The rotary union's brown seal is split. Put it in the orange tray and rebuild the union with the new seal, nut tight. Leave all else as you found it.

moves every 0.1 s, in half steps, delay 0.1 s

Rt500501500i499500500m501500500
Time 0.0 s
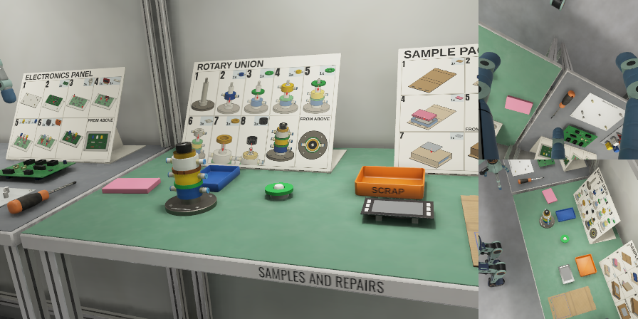C517 R390518432500600500407500538142t500418647i571541647m429541647e416451349

R504500502500504500500t500512500i490494500m510494500
R509502506500508500500
R520504511500518500500t500510499i491495499m509495499
R534504513500528500500t500504501i493496502m507496502
R541504517500534500500t500522502i470483501m530483501
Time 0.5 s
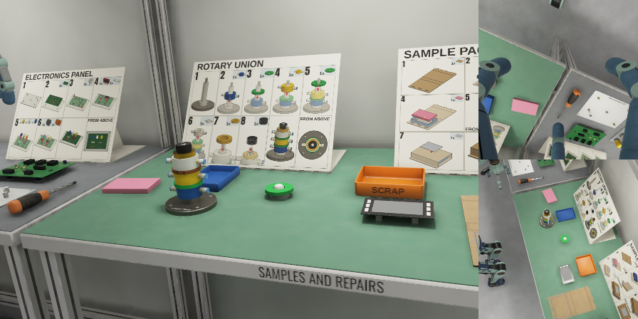C517 R393519434500600500411500547122t500431647i560534647m440534647e416451350

R544504521500536500500t500499500i500500499m500500499
R543504524499538498500t500496499
R545504522499538498500t500490498
R545504520502538499500i507504499m493504499
R544506518502538499500
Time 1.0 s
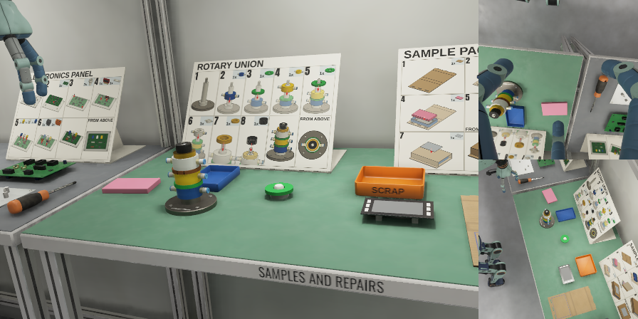C517 R405520440499600499433500574117t500432647i557533647m443533647e414452353

R544506518502538499500
R545506520499538498500
R545504520499538498500
R544504521502538499500
R544504521502538499500
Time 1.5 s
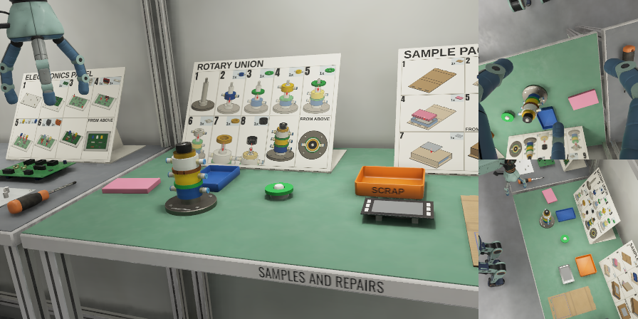C517 R418521445500600499463500593120t500433647i559534647m441534647e414452358

R544502521500538500500
R545502520500538500500
R545504515500538497500
R545504515500538497500
R544502518500538500500
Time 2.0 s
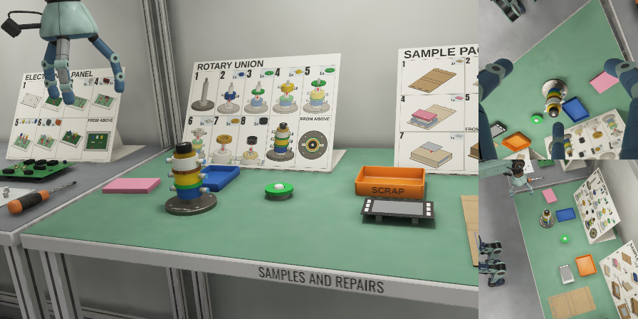C517 R430522450500600500499500600120t500433647i559534647m441534647e415454364

R544502521500538500500
R541506517502538499500
R543506516502538499500
R545504520500536500500
R545504520499536498500
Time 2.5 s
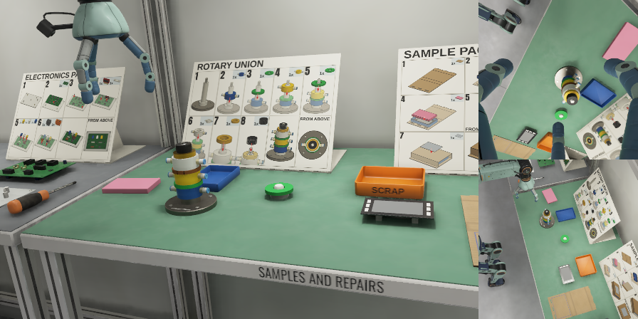C517 R442523455499600500534500594120t500433647i559534647m441534647e418456370

R545506520499538498500
R544506518502538499500
R547504518502538499500
R547504518500538500500
R543506519500536500500
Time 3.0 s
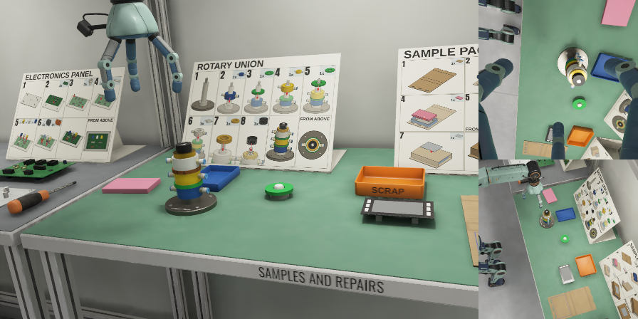C517 R454524460500600500565500576120t500433647i559534647m441534647e422460378

R534504518500528497500
R520502511500518497500
R511500505500512500500
hold
hold
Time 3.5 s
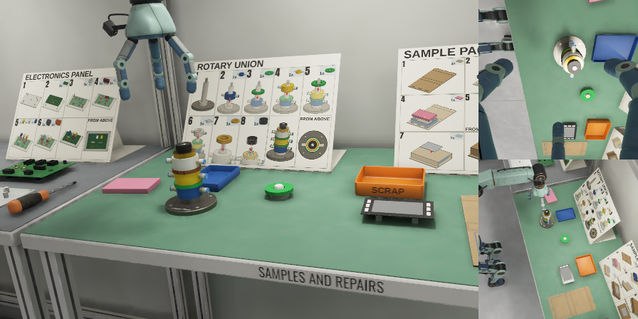C517 R461525463500600500579500561120t500433647i559534647m441534647e426463384

hold
R500502500502504499500t500508500i494497500m506497500
R501506502500512500500t500513500i490494500m510494500
R501508502500522500500i490494500m510494500
R501510504500530500500i490494500m510494500
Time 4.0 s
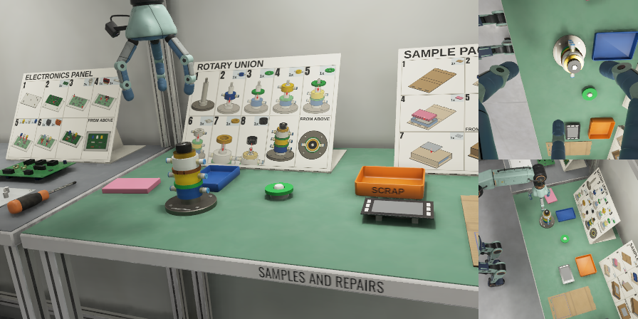C517 R461526463500600500583500556103t500442647i552530647m448530647e426463384

R502512503500534500500t500503500i490494500m510494500
R503512505500536500500t500503500i490494500m510494500
R505512504500538500500t500505500i490494500m510494500
R505514504500538500500t500507500i490494500m510494500
R506514505500538500500t500509500i496498500m504498500
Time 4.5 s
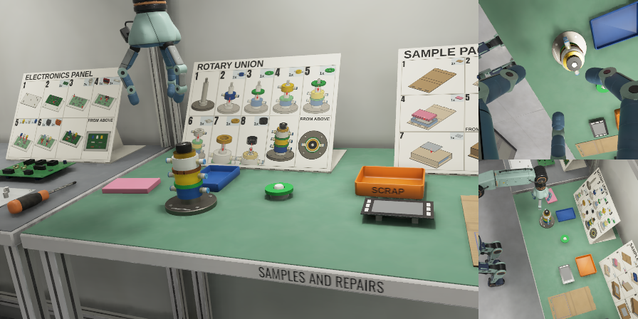C517 R462529464500600500597500526076t500449647i538522647m462522647e427464385

R505514507500538500500t500511500i496498500m504498500
R503514505500538500500t500504499i493496498m507496498
R504514502502536499500t500519495i473485490m527485490
R504514502502536499500t500506499i494496499m506496499
R505512504500538500500t500521494i481489492m519489492
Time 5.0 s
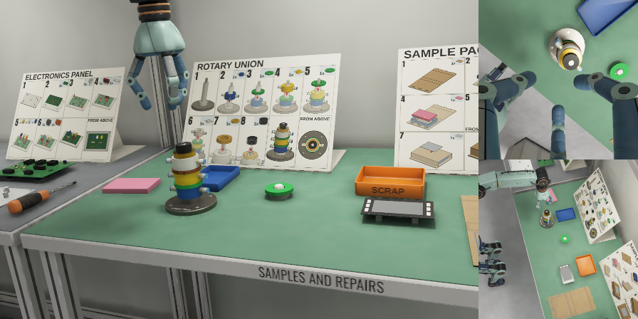C517 R463533465500600500600500491037t500466644i520512643m480512643e428465386

R503514505500538500500t500494503i514508505m486508505
R503514505500538500500
R503514505500538500500
R503514505500536500500m493504501
R502512503500536500500t500499500
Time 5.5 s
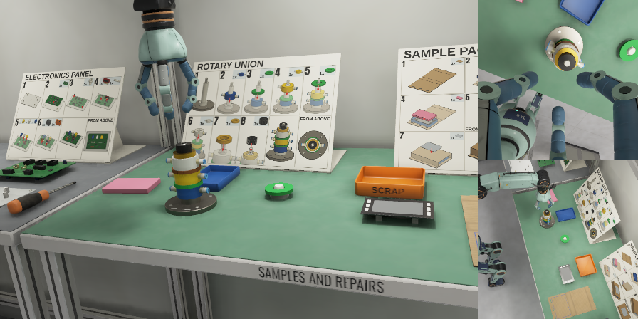C517 R464536467500600500590500456055t500463647i531518647m470518647e428466388

R504512502500538500500
R504512502500538500500
R503514505500538500500
R503514505500538500500
R503514505500536500500
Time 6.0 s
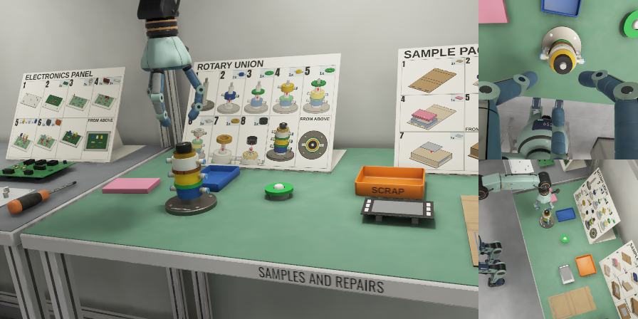C517 R465540468500600500568500427057t500463647i532518647m468518646e429467389

R505512504499536498500
R505512504499538498500
R504512502502538499500
R501512502502538499500
R502512503500538500500
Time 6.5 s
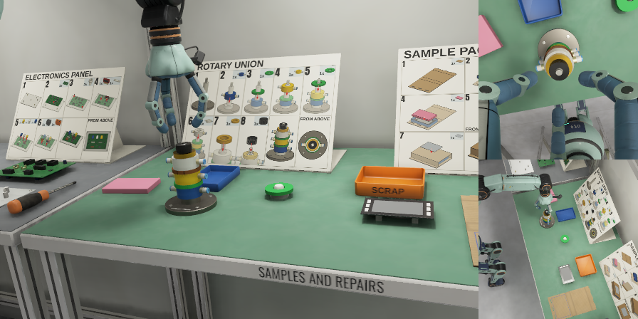C517 R466544469501600500535500407057t500463647i532518647m468518646e430469390

R502514503500538500500
R502514503500536500500
R502514503500536500500
R503514505500536500500
R503512505500534500500
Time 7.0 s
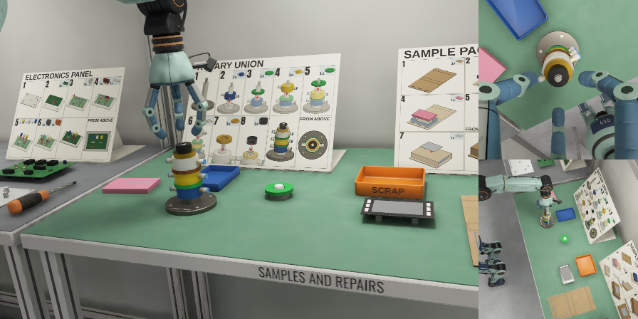C517 R467547470500600500504500400057t500463647i532518647m468518646e431470392

R502508503500524500500
R501504502500516500500
R501502502
hold
hold
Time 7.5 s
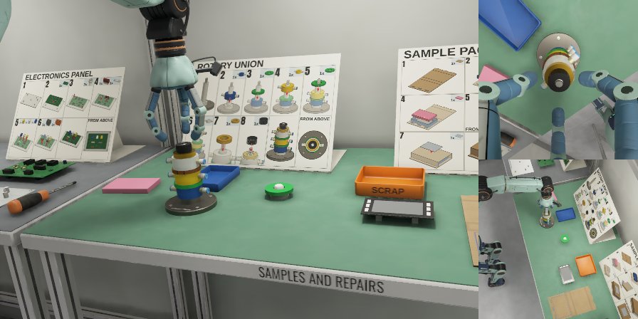C517 R467549470500600499488499401057t500463647i532518647m468518646e431471393

hold
R500502500t500506500i495497500m504498500
R500506500
R502512499t500506500i495497500m504498500
R502516499t500504500i496498500m504498500
R503520500t500505499i494497498m505497499
R503520500t500513496i484491494m515491495
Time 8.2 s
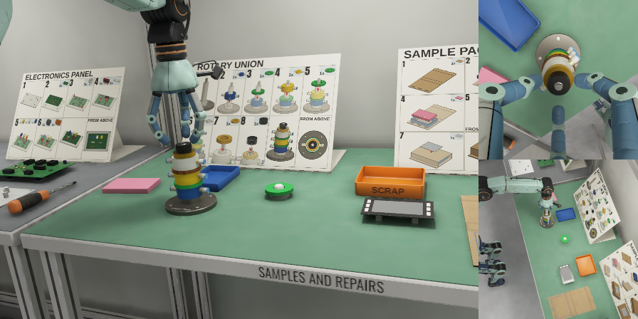C517 R467551470500600499488499401046t500470647i526515647m472516646e431471393

R502514499t500499500i501500500m501499500
R502510499t500496501i504502501
Ri508505503m494504503
Ri504502501m497502501
hold
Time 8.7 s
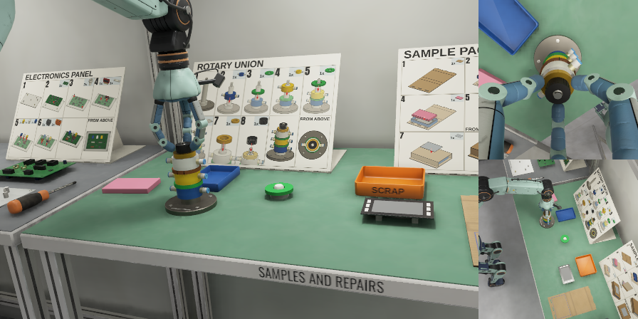C517 R468555470500600499488499401040t500471646i524514646m476514646e432472394

Ri499500500
Rt500505500i496498500m504497500
Rm504498500
Rt500505500i496497500m504498500
Rt500505500i496497500m505498500
Rt500505500i496498500m504498500
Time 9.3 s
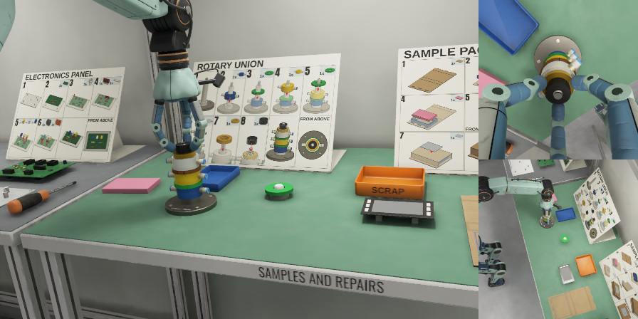C517 R468555470500600499488499401034t500476647i522513647m478513647e432472394

Rt500505500i496498500m504497500
Rt500499500i496498500m500500499
Rt500502499i498499499m503498499
Rt500519491i478488487m523486487
Rt500532481i465480472m537478471
Rt500533479i464479469m539478468
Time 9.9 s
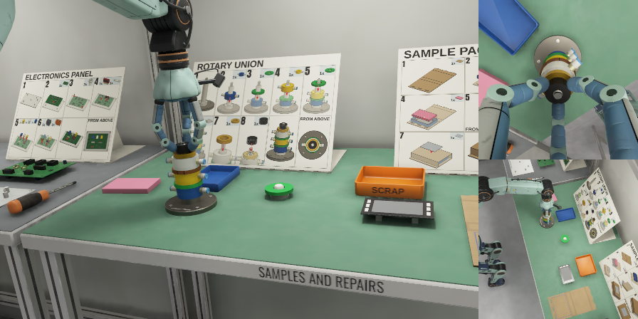C517 R468555470500600499488499401026t500479647i517510646m481511647e432472394

Ri464479470
Rt500531480
Rm537477469
Rt500530481
hold
R499498498500492500500
R497500500500480500500
R498500501500464500500t500532479i463478468m540477466
R500500500500448500500t500536475i460476462m543475460
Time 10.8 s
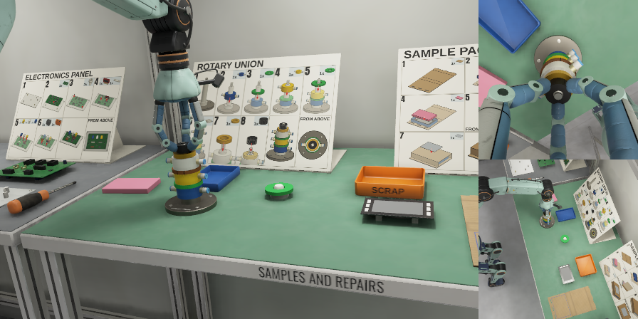C517 R468555470500600499495499400024t500481646i516510646m481511646e432472394

R500500500500438500500
R500500500500436500500t500531480i465478470m538478468
R500500500500434500500t500530481i465479471m538478469
R502500499500434500500
R502500499500434500500
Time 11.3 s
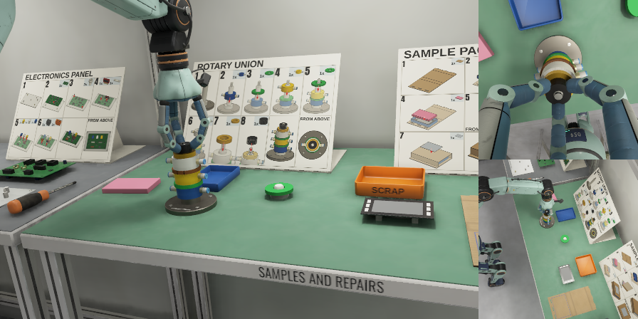C517 R468555470500600499548499413024t500481646i516510646m481511646e432472394

R502500499500434500500t500532479i463478468m540477466
R502500499500434500500t500536475i460476462m543475460
R502500499500436500500t500539471i457474455m546474453
R502500499500434500500t500540469i456474452m547473450
R503500500500434500500
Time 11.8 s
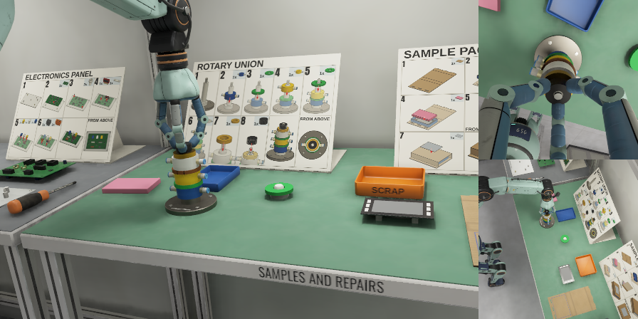C517 R467555470500600500590499457023t500481646i516510645m482511646e432472394

R504500499500434500500
R504500499500434500500
R504500499500436500500
R504500499500442500500
R506500498500456500500
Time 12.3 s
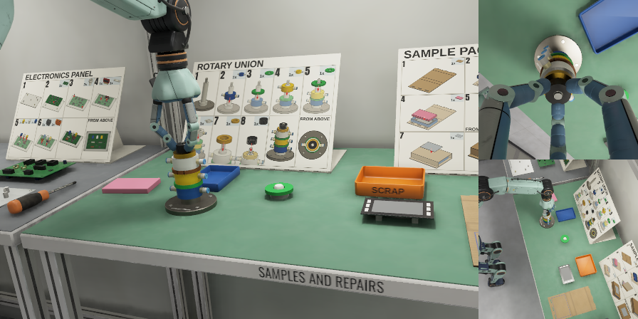C517 R467555470500600500598500522023t500481646i516510645m482510646e432472394

R506500498500472500500
R504500499500488500500
hold
hold
hold
R504500499500498500500
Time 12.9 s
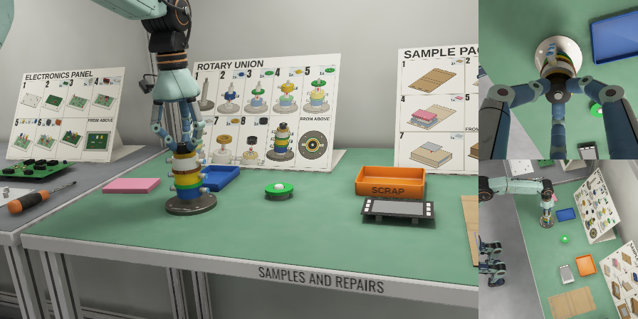C517 R467555470500600500592500539023t500481646i516509645m482511646e432472394

R504498499500490500500
R504498499500480500500
R504498499500462500500
R504498499500446500500
R504498499500434500500
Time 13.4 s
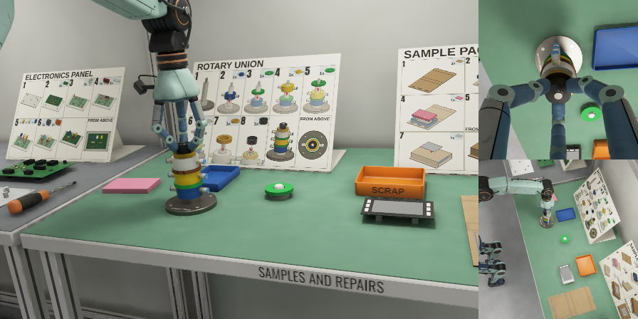C517 R467555470500600500581500559023t500481646i517509645m482511646e432472394

R504498499502430499500
R504498499502430499500
R504498499500430500500
R504498499500430500500
R506498501500428500500
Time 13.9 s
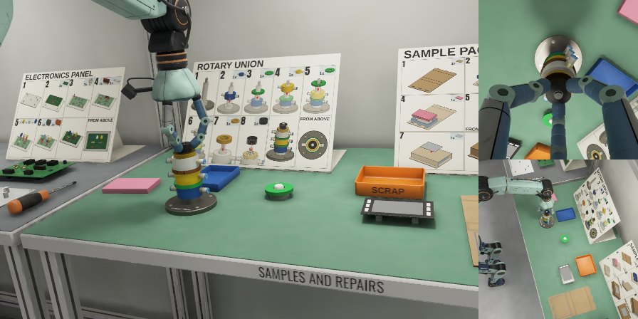C517 R467555470500600500529500596023t500481646i517509645m482511646e432471394

R504498502500428500500
R504498502500430500500
R505498504500428500500
R503498505500428500500
R502498503500430500500
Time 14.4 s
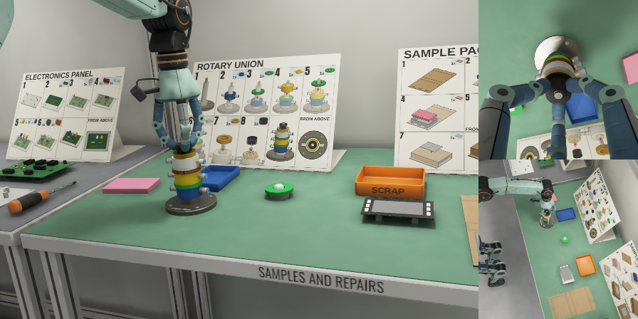C517 R467555470500600500462500593023t500481646i517509645m483511646e432472394

R502498503502430499500
R502498503502428499500
R502498503500428500500
R502498503500428500500
R502498503500428500500
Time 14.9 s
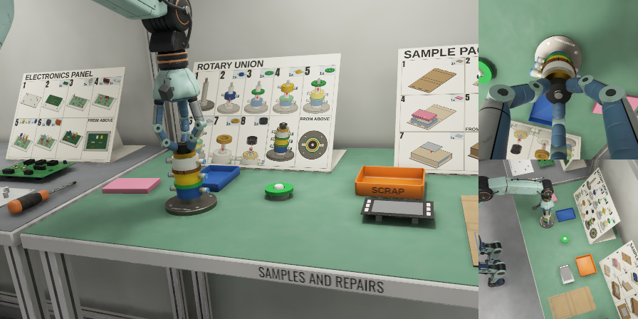C517 R467554470500600499413500549023t500481646i517509645m483511646e432472394

R502498503500428500500
R501498504500430500500
R501498504502428499500
R501498504502428499500
R502500503500428500500
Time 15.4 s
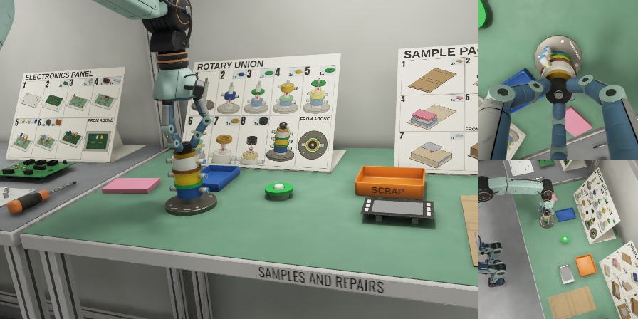C517 R468554470500600500401500484023t500481645i517510645m483511646e432472394

R501500502500428500500
R501500502500432500500
R501500502500438500500
R501500502500454500500t500536474i459475459m542473458
R501500502500470500500t500531480i463478468m538476467
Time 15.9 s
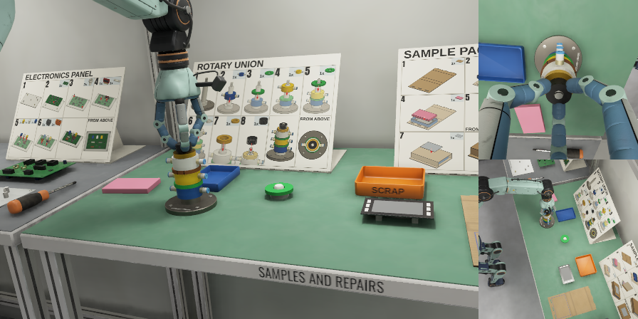C517 R468554470500600499429500430023t500482645i517510645m482511646e432472394

R500498503500486500500
R500496503t500535475i460476461m542474460
R498496501t500538471i457474454m545473453
R498494501t500540469i456473451m546472450
hold
hold
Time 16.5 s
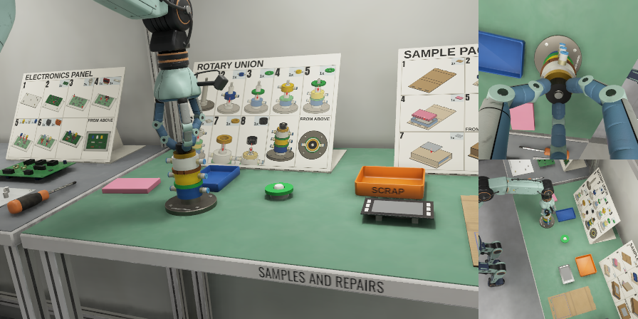C517 R468554470500600499436499423023t500481645i517510645m482511646e432472394

R500496500t500523488i472484481m529482481
R500498500t500499500i499500500m501500500
R500500500t500498500i501501500m499501500
Rt500496500i503502500m497502500
Rt500494500i506503500m495503500
R498502501500502500500t500492500i507504500m494503500
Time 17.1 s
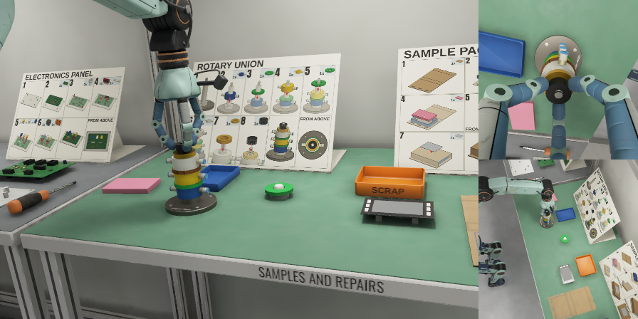C517 R468554470500600500435500424030t500477646i520511646m479513647e432472394

R498502501500514500500t500495500i505503500m496502499
R500502500500532500500m498500500
R502500499500560500500
R502498499500584500500
R500498500500598500500
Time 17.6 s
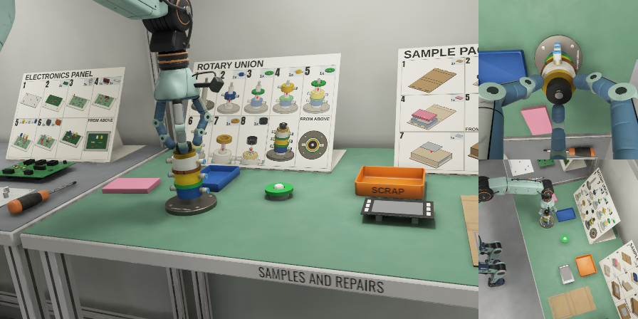C517 R468554470500600500414500449042t500471646i525515646m475515647e432472394

R498500501500604500500
R498500501500604500500
R501500502500604500500
R501500502500606500500
R500502500500608500500
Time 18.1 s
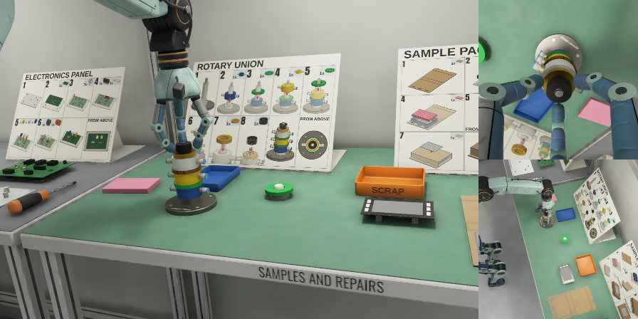C517 R468554471500600500409500542042t500471646i525515646m475514647e432472394

R500500500500606500500
R500500500500606500500
R500500500500606500500
R500500500500606500500
R500500500500606500500
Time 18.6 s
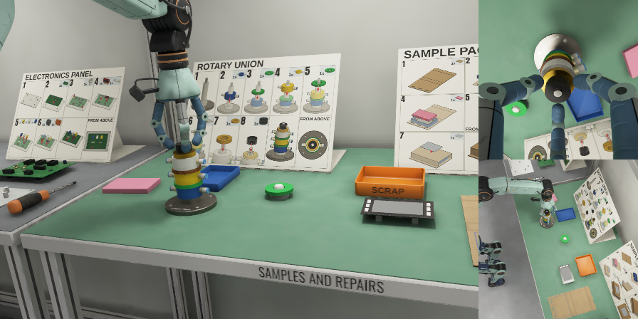C517 R468554471500600500486500599042t500471646i525515646m475514647e432472394

R500500500500606500500
R502500499500606500500
R502500499500606500500
R500500500500606500500
R500500500500606500500
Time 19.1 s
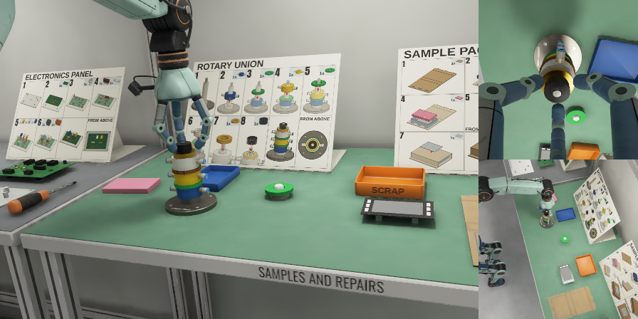C517 R468554470500600500576500565042t500471646i525515646m475514647e432472394

R500500500500604500500
R500500500500606500500
R500500500502606499500
R499500498502608499500
R499500498500606500500
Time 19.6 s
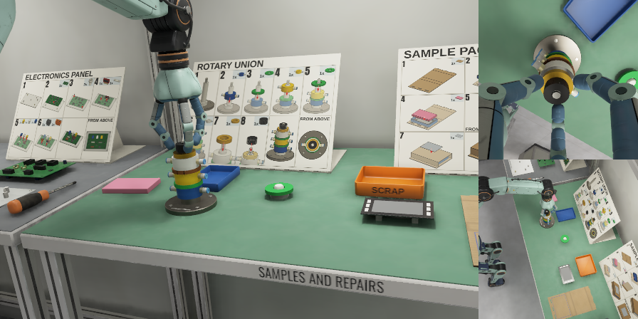C517 R468554470500600500596500472042t500471646i525515646m475514647e432472394

R500500500500604500500
R501500502500606500500
R500500500500606500500
R500500500500602500500
R500500500500594500500
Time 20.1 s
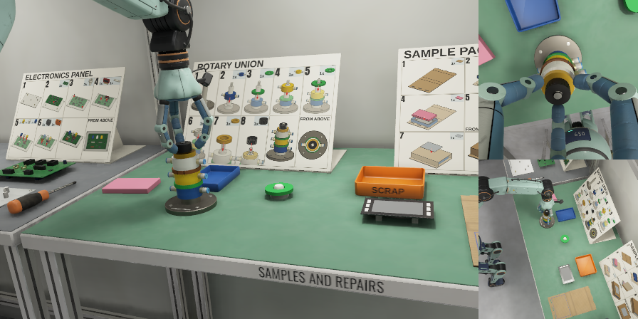C517 R468554470500600500530500405042t500471646i525515646m475514647e432472394

R500500500500572500500
R500500500499546498500
R500500500499522498500
hold
hold
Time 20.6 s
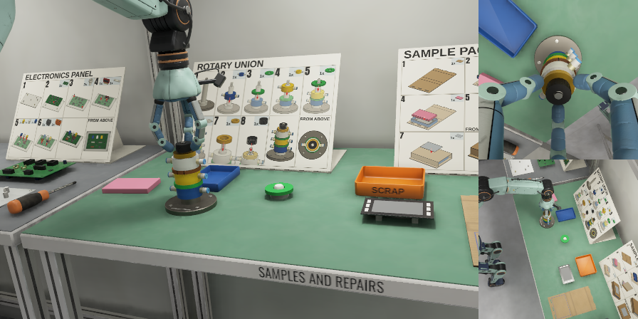C517 R468554470500600499482499402042t500471646i525515646m475514647e432472394

Rt500504501i496498501m505498500
hold
Rt500504500i496498500m505497500
Rt500506500i495497500m505497500
Ri495497500m505497500
Rt500505500i495497500m500500499
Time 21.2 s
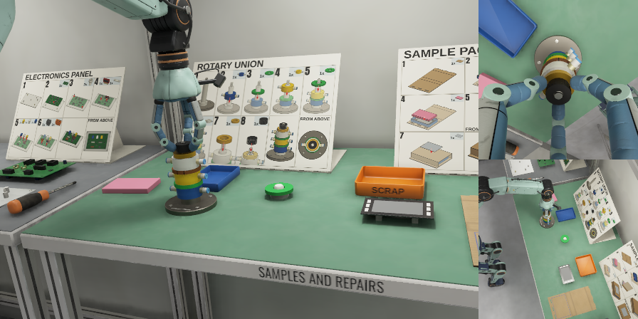C517 R468554470500600499483499402032t500476647i521512647m479512647e432472394

Rt500500499i495497499m500500499
Rt500510496i488493494m513492494
Rt500525486i470482478m533481478
Rt500533480i463478468m541476467
Rm539477468
hold
hold
Rt500530481
hold
R502496499
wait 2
R500492500t500536475i458476460m543474459
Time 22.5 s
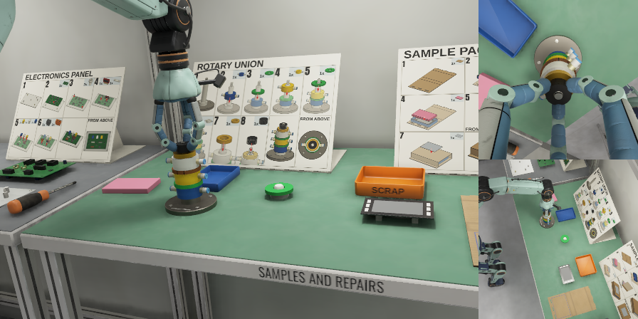C517 R468555470500600499483499402024t500481646i517510646m482511646e432472394

R500490500500498500500t500539470i456475453m546473452
R500490500500488500500t500540469i455474450m547472450
R502490499502472499500
R500490497502448499500m547472449
R499490498500426500500
R499490498500414500500
